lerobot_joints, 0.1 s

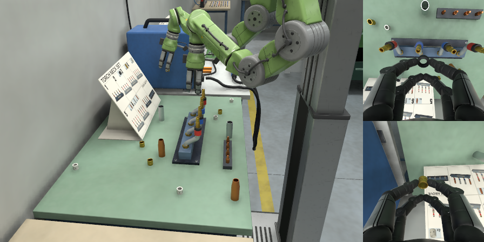R joints 30 6 27 82 145 124 20, 529 -412 189, 29 0 -96, 0 100 0, 14, tips 18 -15 147, 18 15 147, -18 5 146, -18 -6 146. L joints -46 -24 61 79 115 150 72, 345 -55 209, 7 0 -100, 0 100 0, 20, tips 18 17 146, 18 -18 146, -18 -5 145, -18 6 145. Torso joints 838. Base. Camera 230 1089 652, 13 -88 -45, -99 -13 -3
{"right_j1.pos": 29.7, "right_j2.pos": 5.7, "right_j3.pos": 27.3, "right_j4.pos": 81.8, "right_j5.pos": 145.2, "right_j6.pos": 124.0, "right_j7.pos": 19.6, "right_grip.pos": 11, "right_thumb_x.pos": 18.5, "right_thumb_y.pos": -15.5, "right_thumb_z.pos": 146.5, "right_index_x.pos": 18.4, "right_index_y.pos": 14.6, "right_index_z.pos": 146.5, "right_middle_x.pos": -18.4, "right_middle_y.pos": 5.0, "right_middle_z.pos": 145.7, "right_ring_x.pos": -18.4, "right_ring_y.pos": -5.8, "right_ring_z.pos": 145.7, "left_j1.pos": -45.7, "left_j2.pos": -23.8, "left_j3.pos": 60.9, "left_j4.pos": 79.3, "left_j5.pos": 114.8, "left_j6.pos": 150.0, "left_j7.pos": 72.3, "left_grip.pos": 16, "left_thumb_x.pos": 18.3, "left_thumb_y.pos": 17.2, "left_thumb_z.pos": 145.8, "left_index_x.pos": 18.4, "left_index_y.pos": -18.4, "left_index_z.pos": 145.7, "left_middle_x.pos": -18.4, "left_middle_y.pos": -5.4, "left_middle_z.pos": 145.2, "left_ring_x.pos": -18.4, "left_ring_y.pos": 5.6, "left_ring_z.pos": 145.2, "t1.pos": 837.7, "forward.pos": 0.0, "left.pos": 0.0, "turn_left.pos": 0.0}

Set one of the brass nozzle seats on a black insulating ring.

{"right_j1.pos": 29.7, "right_j2.pos": 5.7, "right_j3.pos": 27.3, "right_j4.pos": 81.8, "right_j5.pos": 145.2, "right_j6.pos": 124.1, "right_j7.pos": 19.6, "right_grip.pos": 0, "right_thumb_x.pos": 18.4, "right_thumb_y.pos": -3.3, "right_thumb_z.pos": 141.5, "right_index_x.pos": 18.4, "right_index_y.pos": -3.2, "right_index_z.pos": 138.7, "right_middle_x.pos": -18.4, "right_middle_y.pos": -9.9, "right_middle_z.pos": 137.7, "right_ring_x.pos": -18.4, "right_ring_y.pos": 9.1, "right_ring_z.pos": 137.7, "left_j1.pos": -48.2, "left_j2.pos": -22.6, "left_j3.pos": 58.9, "left_j4.pos": 79.8, "left_j5.pos": 115.3, "left_j6.pos": 149.6, "left_j7.pos": 75.2, "left_grip.pos": 4, "left_thumb_x.pos": 18.3, "left_thumb_y.pos": 7.6, "left_thumb_z.pos": 142.1, "left_index_x.pos": 18.4, "left_index_y.pos": -3.8, "left_index_z.pos": 140.2, "left_middle_x.pos": -18.4, "left_middle_y.pos": 8.4, "left_middle_z.pos": 138.2, "left_ring_x.pos": -18.4, "left_ring_y.pos": -8.3, "left_ring_z.pos": 138.1, "t1.pos": 837.7, "forward.pos": 0.1, "left.pos": 0.1, "turn_left.pos": 0.0}
